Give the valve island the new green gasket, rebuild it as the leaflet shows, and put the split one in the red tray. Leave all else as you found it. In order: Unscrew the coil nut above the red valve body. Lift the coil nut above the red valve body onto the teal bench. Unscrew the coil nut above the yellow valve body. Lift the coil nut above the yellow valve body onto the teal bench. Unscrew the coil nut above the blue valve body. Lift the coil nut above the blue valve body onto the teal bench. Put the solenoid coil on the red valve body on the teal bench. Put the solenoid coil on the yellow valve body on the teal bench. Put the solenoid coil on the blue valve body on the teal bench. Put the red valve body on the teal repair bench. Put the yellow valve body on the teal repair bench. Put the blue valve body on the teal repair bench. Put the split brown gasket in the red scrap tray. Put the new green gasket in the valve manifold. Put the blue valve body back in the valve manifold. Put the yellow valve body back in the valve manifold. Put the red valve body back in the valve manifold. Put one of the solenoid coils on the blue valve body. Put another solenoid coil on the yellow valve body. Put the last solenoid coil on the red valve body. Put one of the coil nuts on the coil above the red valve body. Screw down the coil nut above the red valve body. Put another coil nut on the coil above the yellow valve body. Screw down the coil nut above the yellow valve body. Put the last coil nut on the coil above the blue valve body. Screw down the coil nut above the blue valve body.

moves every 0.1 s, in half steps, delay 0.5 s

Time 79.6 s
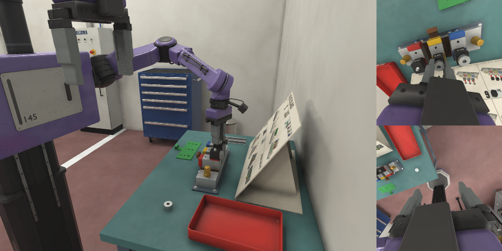C520 R464515345501600501452501412094e384473322 L526589443500600500566500575025e477509507

L502496501500358500500e497466477
L502496501502358501500
L500496500502358501500
L500496500502358501500e496460470
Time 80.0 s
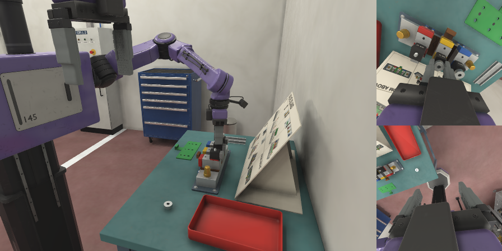C520 R464514345501600501452501412094e384473322 L526589443500600500496500600025e477505505

L499496502502358501500
L499496502500358500500
L499496502500358500500
L499498502502358501500e490456453
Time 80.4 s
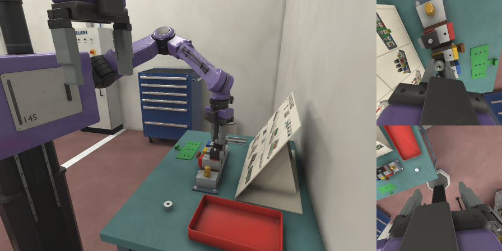C520 R464515345501600501452501412094e384473322 L526589443500600499418500557025e476498500

L499498502502358501500
L499498502502358501500
L497498501500358500500e487462442
L497498501500358500500
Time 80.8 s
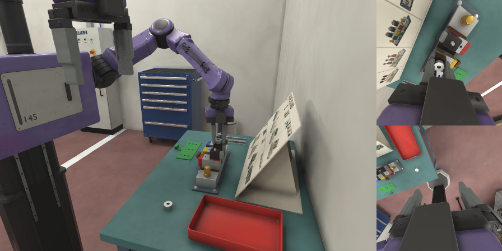C520 R464515345501600501452501412094e384473322 L526589443500600499402500480025e475491494

L497498501500358500500
L497498501500358500500
L497498501500358500500e486476435
L497498501502360501500
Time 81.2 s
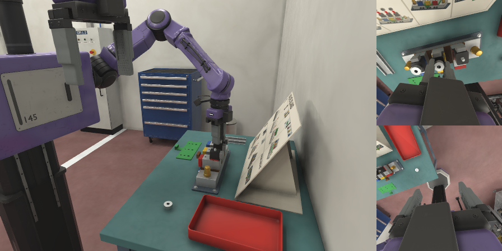C520 R464515345501600501452501412094e384473322 L526589443500600499448500415025e473484485

L498498499502360501500
L498498499502360501500
L498498499500358500500e486490435
L498498499500358500500
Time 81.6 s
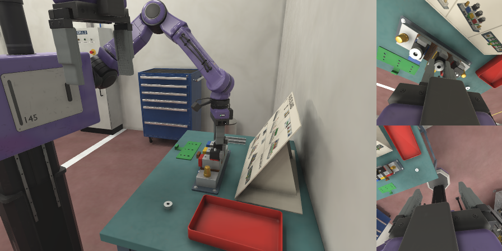C520 R464515345501600501452501412094e384473322 L526589443501600499517499401025e471480477

L498498499500358500500
L498498499502358501500
L500498500502360501500
L500498500502360501500
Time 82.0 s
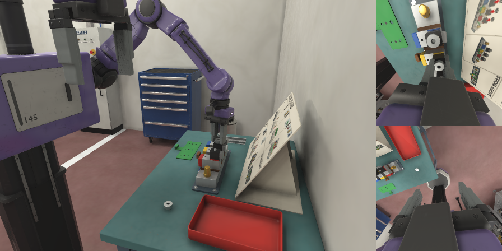C520 R464514345501600501452501412094e384473322 L526589443500600500583500444025e469477466

L500498500500366500500
L500498500501404498500e485512448
L500498500501448498500
hold
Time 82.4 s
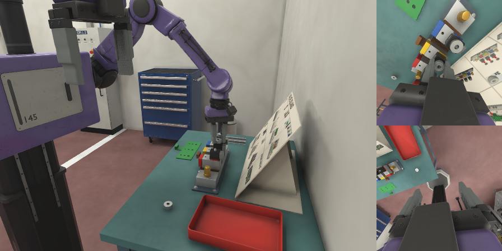C520 R464514345501600501452501412094e384473322 L526589443500600500597500523025e466476456

hold
hold
hold
hold
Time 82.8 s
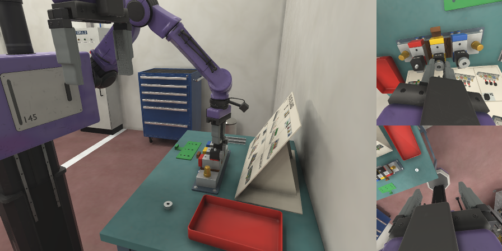C520 R464515345501600501452501412094e384473322 L526589443500600500556500583025e464478446

L500500500500500500514
L500500500500500500509
L500500500
hold
hold
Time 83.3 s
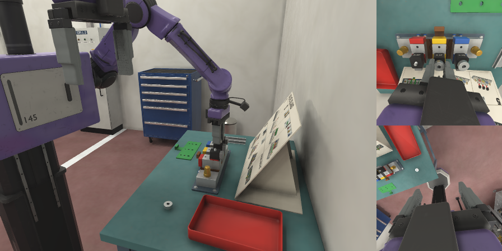C520 R464515345501600501452501412094e384473322 L526589443500600500549500587025e463478444

L500500500500500500505
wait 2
L498500499500506500500
L498500499500544500500
L500500500500586500500
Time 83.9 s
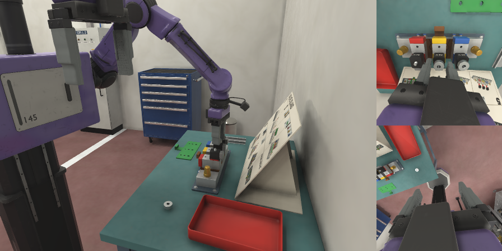C520 R464515345501600501452501412094e384473322 L526589443500600500549500587039e463478444

L500498500500618500500
L502498501500630500500
L500498500500634500500
L500500500500636500500
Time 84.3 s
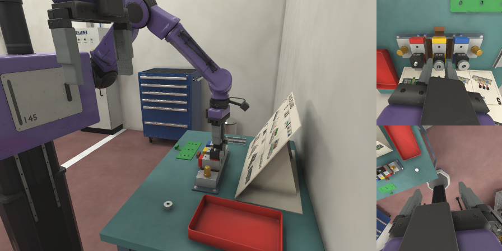C520 R464515345501600501452501412094e384473322 L526589443500600500551500586034e463478444

L501500498500636500500
L500500500500636500500
L502500501500636500500e516502566
L500500500500636500500
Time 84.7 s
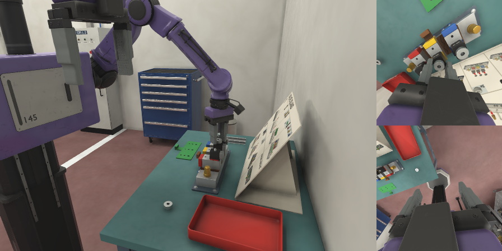C520 R464515345501600501452501412094e384473322 L526589443500600500592500538034e465477450

L500500500498636499500
L500498500498636499500
L500498500500636500500
L500498500500634500500e516522566
